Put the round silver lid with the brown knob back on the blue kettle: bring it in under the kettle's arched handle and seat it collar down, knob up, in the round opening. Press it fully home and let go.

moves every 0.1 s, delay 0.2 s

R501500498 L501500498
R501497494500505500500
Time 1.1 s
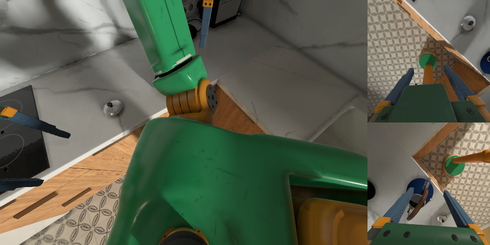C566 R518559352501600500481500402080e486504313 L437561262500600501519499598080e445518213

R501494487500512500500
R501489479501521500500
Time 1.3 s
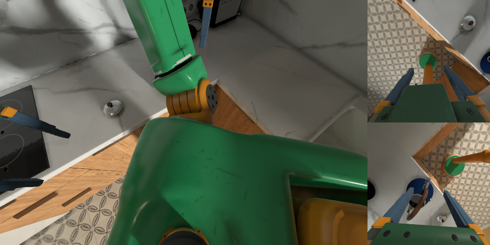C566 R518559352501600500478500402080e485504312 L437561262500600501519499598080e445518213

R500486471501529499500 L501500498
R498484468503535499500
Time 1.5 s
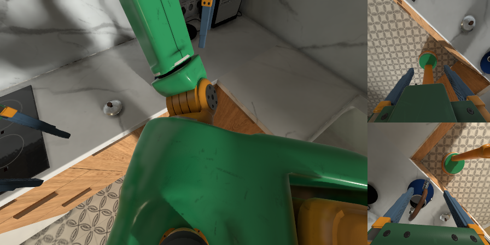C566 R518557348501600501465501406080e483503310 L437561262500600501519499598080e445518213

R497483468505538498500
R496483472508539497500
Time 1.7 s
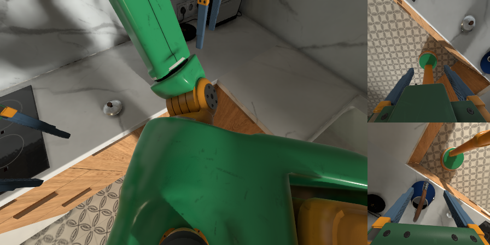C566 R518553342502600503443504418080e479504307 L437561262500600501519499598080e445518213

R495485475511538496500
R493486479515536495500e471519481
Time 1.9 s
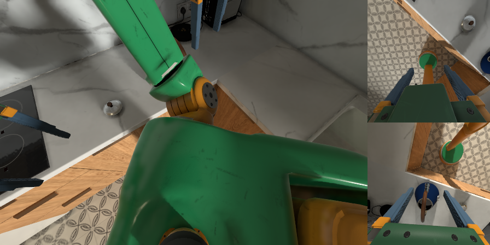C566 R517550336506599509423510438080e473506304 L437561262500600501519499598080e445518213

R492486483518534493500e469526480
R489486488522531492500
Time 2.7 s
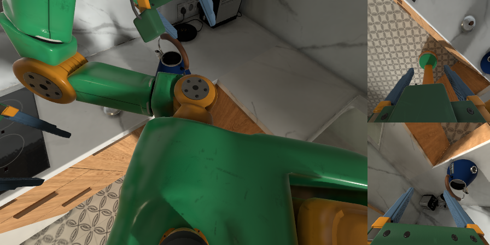C566 R505539330550567555414544525080e452542288 L437561262500600501519499598080e445518214

R469503514515491479500
R466508514511488474500
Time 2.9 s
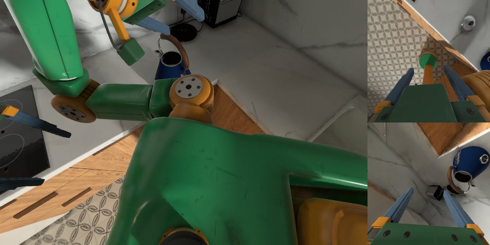C566 R499539333557550565420551531080e453557286 L437561262500600501519499598080e445518214

R463512514507485470500
R461516513504483466500
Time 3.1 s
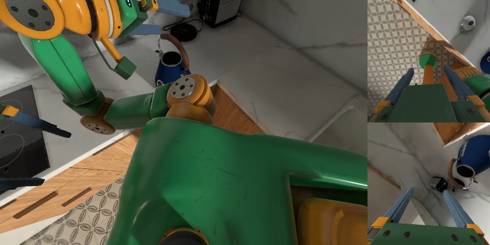C566 R491540336560533573429563530080e458570284 L437561262500600501519499598080e445518214

R461519511501482465500
R461522509499482464500
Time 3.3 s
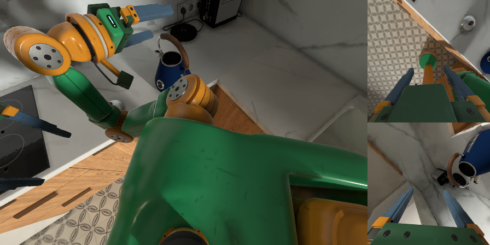C566 R483543339557515580443578526080e465581282 L437561262500600501519499598080e445518214

R461524507497483464500
R462527504496483464500
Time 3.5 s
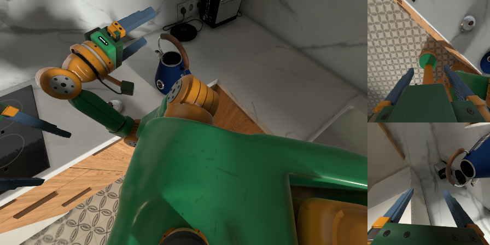C566 R475547341549501587463591520080e473588280 L437561262500600501519499598080e445518214

R462530502495483463500e531516496
R461533500495483463500e529514502
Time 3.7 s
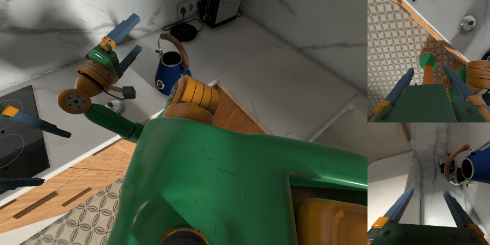C566 R466553342538491592486598515080e480593278 L437561262500600501519499598080e445518214

R462535498494483463500e526510502
R463537495494483463500
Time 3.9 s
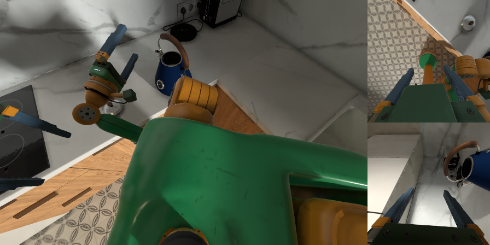C566 R458559343524485596511599512080e486595279 L437561262500600501519499598080e445518214

R463539492494483463500
R464541489495483463500
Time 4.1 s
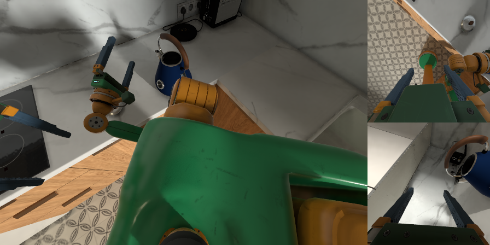C566 R450567342509485598535593511080e491597278 L437561262500600501519499598080e445518214

R465543487496483462500
R467545486496483462500
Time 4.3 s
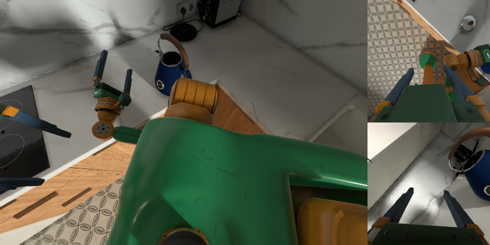C566 R442576340494488599557581514080e495598277 L437561262500600501519499598080e445518214

R468547484497483462500
R469547483498483463500
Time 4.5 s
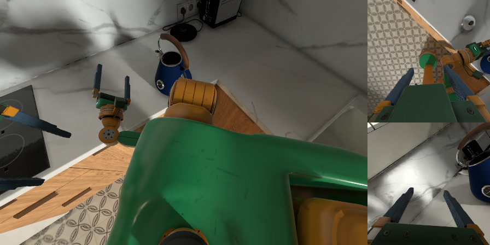C566 R435585337480493598575563520080e497598277 L437561262500600501519499598080e445518214

R471546482498483465500
R475542482498484469500
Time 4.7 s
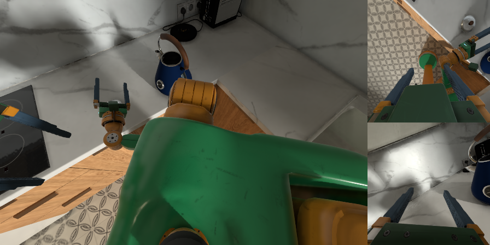C566 R428595334468501595587541528080e498598276 L437561262500600501519499598080e445518214

R479536483499486474500e499501503
R484529486499488480500
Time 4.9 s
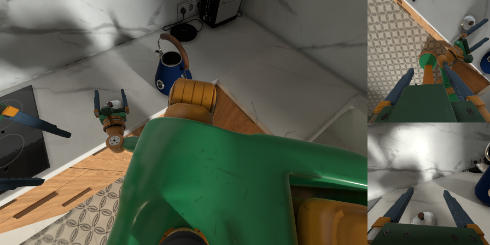C566 R423604331460510591590521538080e498598276 L437561262500600501519499598080e445518214

R489522490500490485500
R494514493500494490500
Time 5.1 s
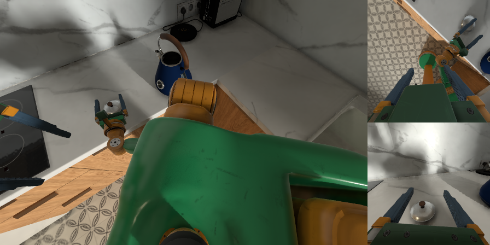C566 R419610328454516587589508545080e498598277 L437561262500600501519499598080e445518214

hold
R500501498499499499500
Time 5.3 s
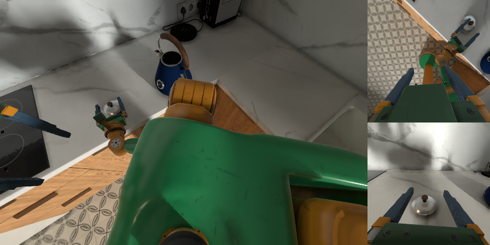C566 R418613326452520585587501549080e498598277 L437561262500600501519499598080e445518214

hold
R501500500500499500464
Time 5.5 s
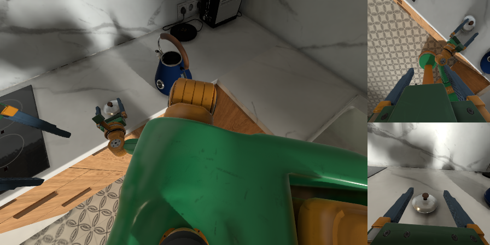C566 R418613326451521585587500550080e498598277 L437561262500600501519499598080e445518214

R499502502500500500500
R496507504
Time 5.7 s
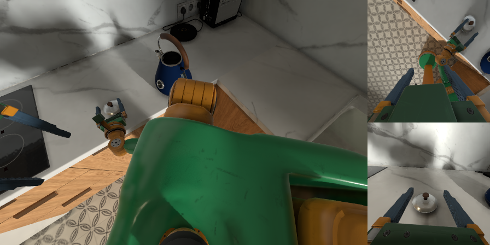C566 R418613326451521585587500550072e498598277 L437561262500600501519499598080e445518214

R493513506
R491517509
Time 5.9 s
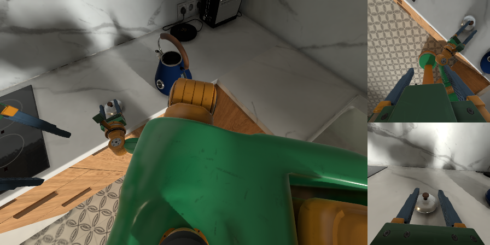C566 R417615327451521585587500550044e497598277 L437561262500600501519499598080e445518214

R491518510
R492515509
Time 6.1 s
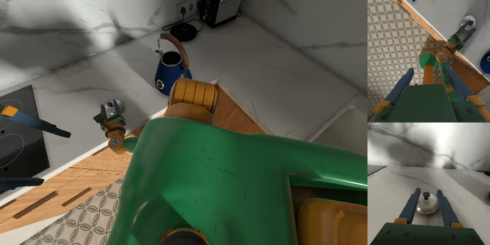C566 R415618329452520585587500549044e494598279 L437561262500600501519499598080e445518214

R494511508
R495507506
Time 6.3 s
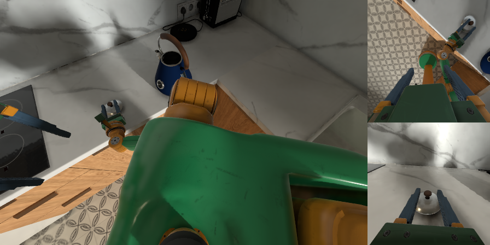C566 R413622332452520585587500549044e492597281 L437561262500600501519499598080e445518214

R497504504
hold
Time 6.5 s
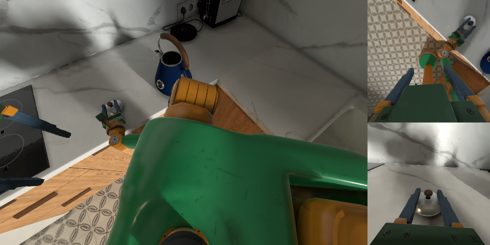C566 R411624333451520585587500550044e490597282 L437561262500600501519499598080e445518214

hold
hold
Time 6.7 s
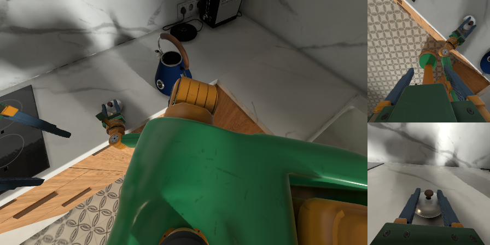C566 R411624334451521585587500550044e489597282 L437561262500600501519499598080e445518214

hold
R501499498
hold
R501499498
hold
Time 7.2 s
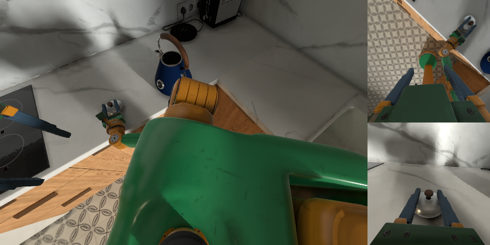C566 R411624334451521585587500550044e489597282 L437561262500600501519499598080e445518214

hold
R501499499500499500460
R501499499500499500460
R502499499500500500460
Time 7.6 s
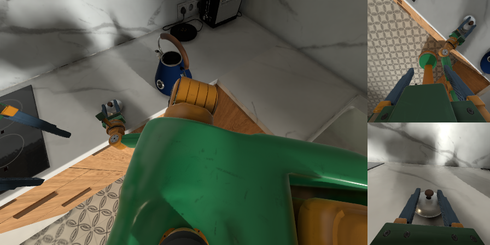C566 R411624333451521585587500550044e490597282 L437561262500600501519499598080e445518214

hold
hold
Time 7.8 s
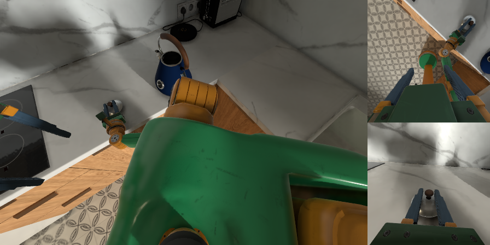C566 R411624333451521584586500551022e490597282 L437561262500600501519499598080e445518214

hold
hold
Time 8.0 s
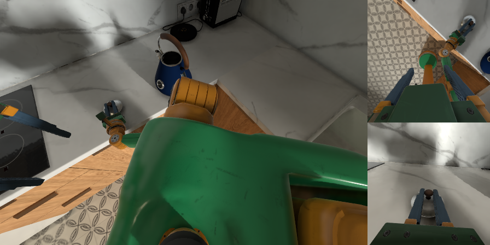C566 R411624333451521585586500550022e490597282 L437561262500600501519499598080e445518214

R503494503500502500500
R506487509500505500500
R512477516500509500500
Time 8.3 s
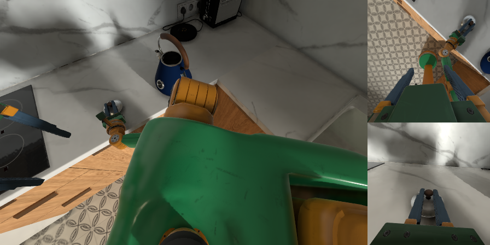C566 R412623334452521585587500549022e490597282 L437561262500600501519499598080e445518214

R518468522501513500500
R526464527501517500500
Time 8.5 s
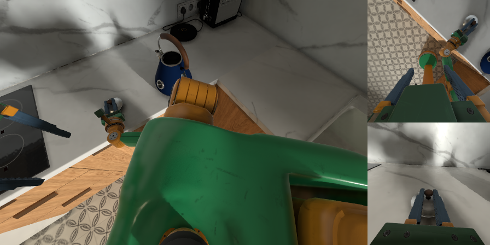C566 R414619337457522587590500544022e490597282 L437561262500600501519499598080e445518214

R534464530501520500500
R542465530501522500500e492497506
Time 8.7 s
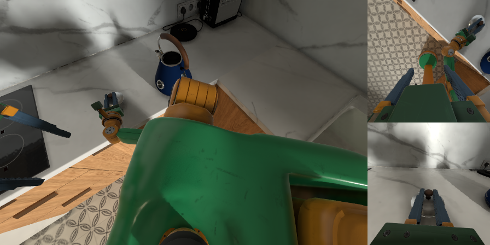C566 R418612343467522592594500534022e489597281 L437561262500600501519499598080e445518214

R547466528502524500500
R551467523502526500500
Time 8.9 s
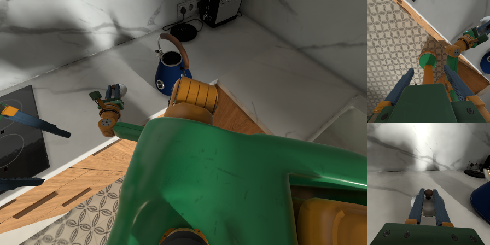C566 R426605350481522596598500520022e488596282 L437561262500600501519499598080e445518214

R553467516501528500500
R551469509501527500500
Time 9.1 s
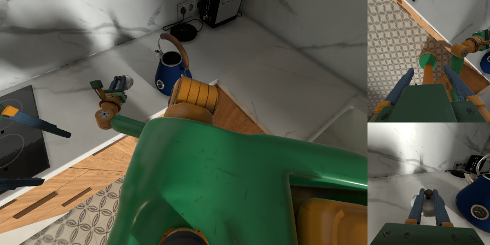C566 R437598355498522598600500502022e486596283 L437561262500600501519499598080e445518213

R548471503501526500500
R542475498501523499500
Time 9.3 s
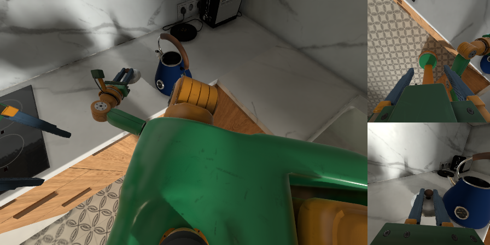C566 R447592358517522596599500483022e483594283 L437561262500600501519499598080e445518213

R536479496501519499500
R528484496501515500500
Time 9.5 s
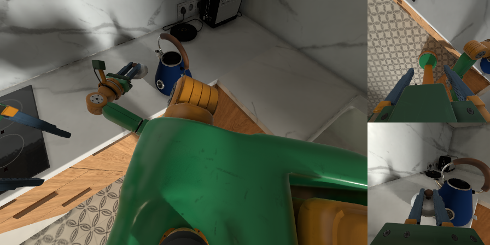C566 R456587358532522592594500467022e480593284 L437561262500600501519499598080e445518213

R521487496501511500500
R513492496501507500500
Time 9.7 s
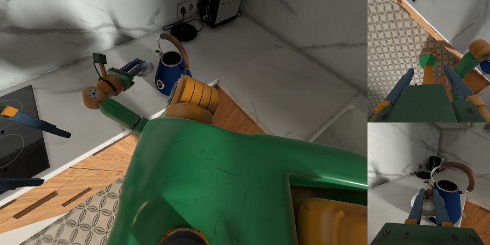C566 R462583357542522588590500457022e479592284 L437561262500600501519499598080e445518213

R506496497501504500500
hold
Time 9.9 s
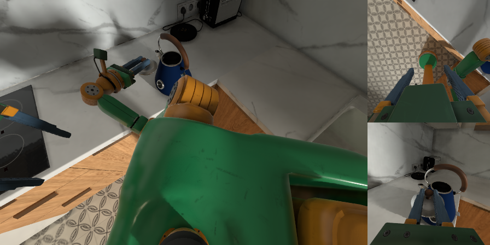C566 R465582357547522586588500452022e478592285 L437561262500600501519499598080e445518213

hold
R502499500
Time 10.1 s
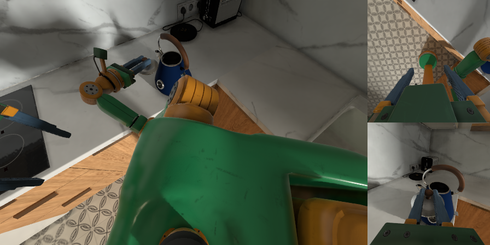C566 R465581357548521585587500451022e478591285 L437561262500600501519499598080e445518213

R507500503
R513500507
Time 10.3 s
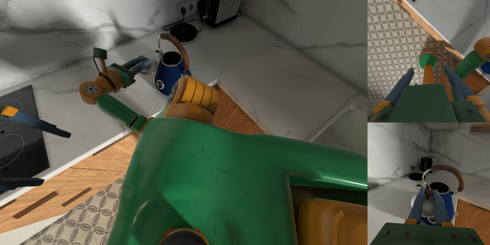C566 R465581357548521585587500451022e478591285 L437561262500600501519499598080e445518213

R519500512
R524500515
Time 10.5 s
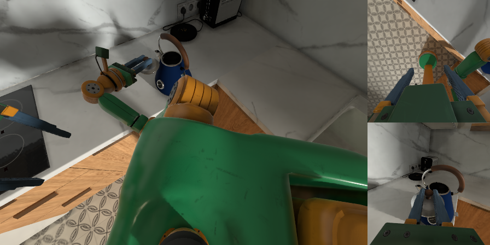C566 R468581359548521585587500451022e479592286 L437561262500600501519499598080e445518213

R527500518
R529501518
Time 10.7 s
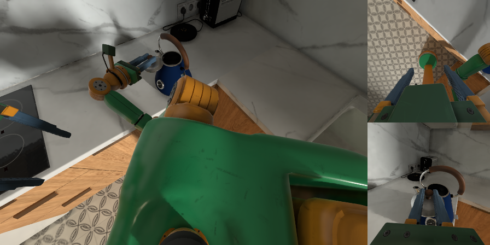C566 R472582362548521585587500451022e482593287 L437561262500600501519499598080e445518213

R528501517
R525500515
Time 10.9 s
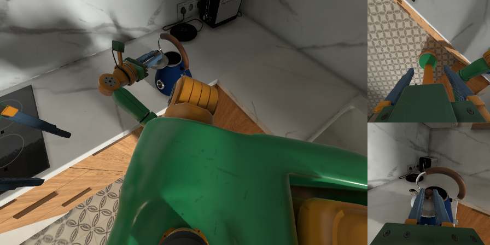C566 R478582366548521585587500451022e485595289 L437561262500600501519499598080e445518213

R520500512
R517500510
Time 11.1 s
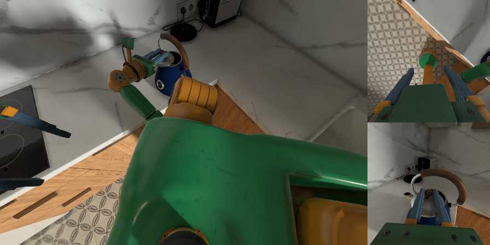C566 R483582370548521585587500451022e488596290 L437561262500600501519499598080e445518213

R513500507
R509500504
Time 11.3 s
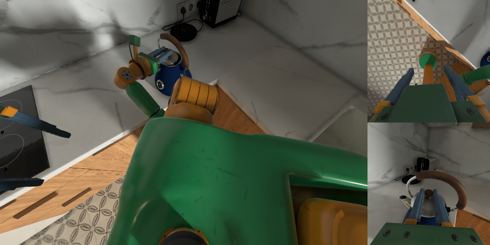C566 R487582373548521585587500451022e490596291 L437561262500600501519499598080e445518213

R505500501
R503499500
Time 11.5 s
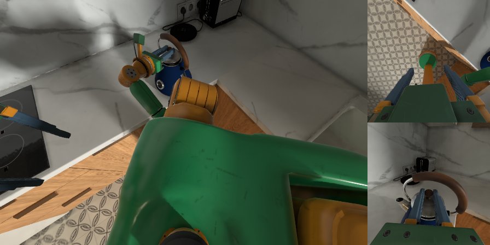C566 R488583374548521585587500451022e491596292 L437561262500600501519499598080e445518213

hold
hold
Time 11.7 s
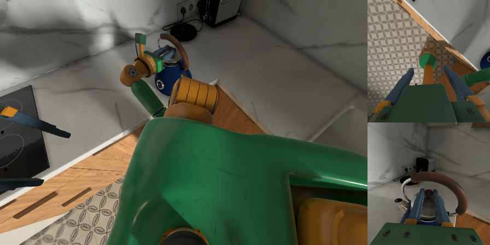C566 R489583374548521585587500451022e492596292 L437561262500600501519499598080e445518213

R500501498
R500502498
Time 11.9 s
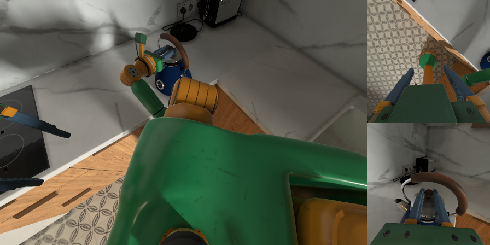C566 R489583374548521585587500451022e492596292 L437561262500600501519499598080e445518213

R500503498
R501505498
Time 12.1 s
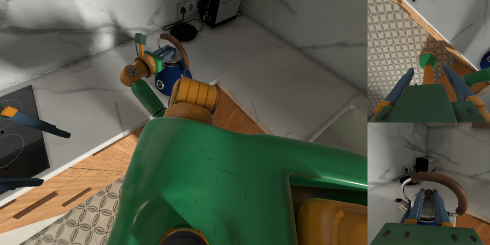C566 R489583374548521585587500451022e492597292 L437561262500600501519499598080e445518213

R501505498
R501505498
